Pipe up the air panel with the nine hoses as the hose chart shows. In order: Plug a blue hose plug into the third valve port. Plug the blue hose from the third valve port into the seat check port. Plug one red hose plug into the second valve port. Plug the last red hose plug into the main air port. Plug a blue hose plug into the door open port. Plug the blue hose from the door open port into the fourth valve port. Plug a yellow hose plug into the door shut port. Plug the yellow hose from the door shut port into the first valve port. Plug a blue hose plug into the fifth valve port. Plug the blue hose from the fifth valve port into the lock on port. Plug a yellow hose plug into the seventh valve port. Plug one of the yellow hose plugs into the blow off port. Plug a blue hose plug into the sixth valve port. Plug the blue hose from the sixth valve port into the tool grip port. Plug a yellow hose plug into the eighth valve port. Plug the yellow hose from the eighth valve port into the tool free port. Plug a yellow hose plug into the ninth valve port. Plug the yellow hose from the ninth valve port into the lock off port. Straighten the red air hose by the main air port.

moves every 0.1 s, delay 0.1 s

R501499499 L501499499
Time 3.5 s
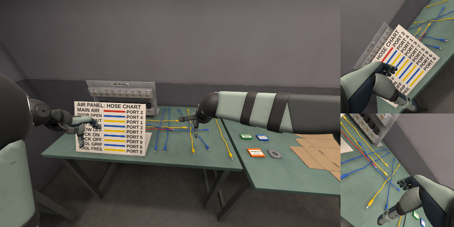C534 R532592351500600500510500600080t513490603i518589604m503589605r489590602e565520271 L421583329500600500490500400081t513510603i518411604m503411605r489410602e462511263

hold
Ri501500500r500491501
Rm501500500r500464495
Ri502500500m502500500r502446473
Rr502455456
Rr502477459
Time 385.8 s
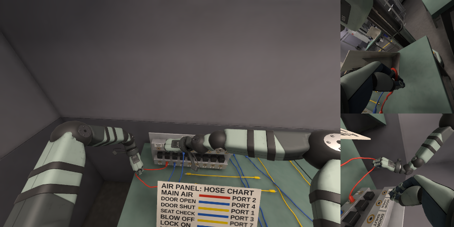C534 R501619339490588547402484508000t512537604i520542605m506543605r492536547e587550286 L455659332501600501444500583000t512464605i514455606m505463562r492466556e431560305

L500498505501498499500
L499499504500498499500
L499499504500498499500
L500499504501497500500
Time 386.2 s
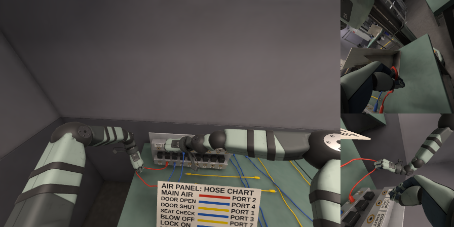C534 R501619339490588547402484508000t512537604i520542605m506543605r492536547e587550286 L455659335502600501442500581000t512464605i514455606m505463562r492466556e430561305

L500498504501497500500
L500498505501498499500i501504499
L500498505500498499500t501491498i501506498r500500499
L501498505500498499500t501488497i501509497m500500497r500500497
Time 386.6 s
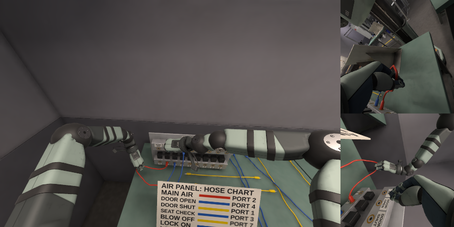C534 R501619339490588547402484508000t512537604i520542605m506543605r492536547e587550286 L455659337502600502439500579000t512464605i514455606m505463562r492466556e430563305

L500498505501497500500
L500498504501497500500
L500498504501497499500i502510497m500500497r500500498
L501498504r500500498
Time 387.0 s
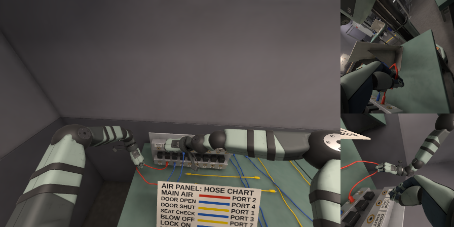C534 R501619339490588547402484508000t512537604i520542605m506543605r492536547e587550286 L455659340503600503435499576000t511462605i513454606m505463560r492466553e429564305

L500498504500497499500t503489497r500500498
L501498504500497499500i501511496m501500497r500500498
L500497504501497499500r500499498
L500497504501497499500
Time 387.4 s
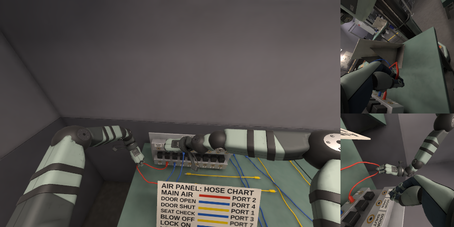C534 R501619339490588547402484508000t512537604i520542605m506543605r492536547e587550286 L455658342504600504432500573000t511462605i514454606m505462557r492466550e428565305

L500497504501496499500m500500498
L500497503501496500500m500500498r500499499
L500497503501496500500
L501496503501496499500r500499499
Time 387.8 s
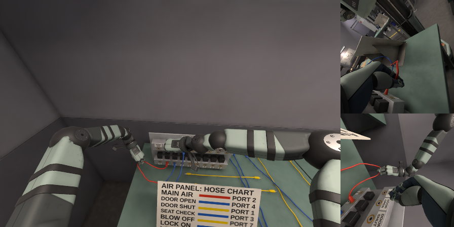C534 R501619339490588547402484508000t512537604i520542605m506543605r492536547e588550286 L455657344505600505428500570000t511462605i514455606m505462556r492465549e427566305

L501497502500497499500m500501498
L500497502500497499500
L500497501501497499500
L501495501501497499500
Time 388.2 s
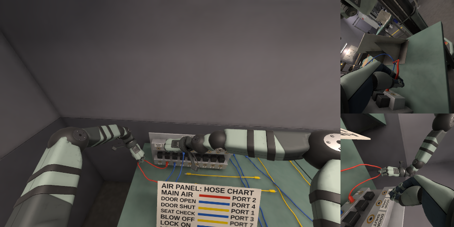C534 R501619339490588547402484508000t512537604i520542605m506543605r492536547e587550286 L456656346506600505425501566000t511462605i514455606m505462555r492464548e426566304

L502494500500497500500
L502494500
L503494499500499500500
L504494499501499500500
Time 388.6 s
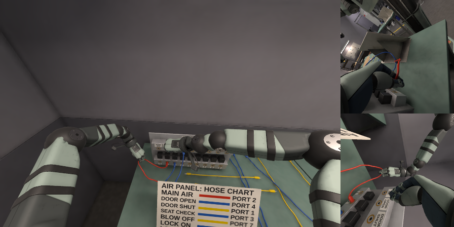C534 R501619339490588547402484508000t512537604i520542605m506543605r492536547e588550286 L456655347506600506423501563000t511462605i514455606m505462555r492464548e425565304

L504494499
L504494499500499500500
L504495499
L504495499500499500500
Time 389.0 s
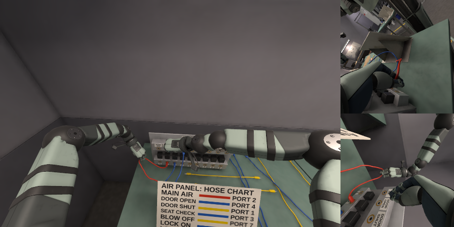C534 R501619339490588547402484508000t512537604i520542605m506543605r492536547e587550286 L458653347506600507422500562000t511462605i514455606m505462555r492464548e425563303

L504494499500498500500
L504494499
L504494499
L504494498
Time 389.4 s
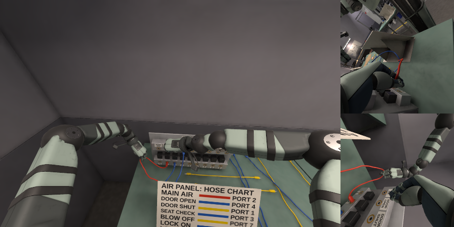C534 R501619339490588547402484508000t512537604i520542605m506543605r492536547e587550286 L459651347505600507420500561000t511462605i514455606m505462555r492464548e425562303

L504495498500499500500
L504495498
L504494499500499500500
L504494499500499499500
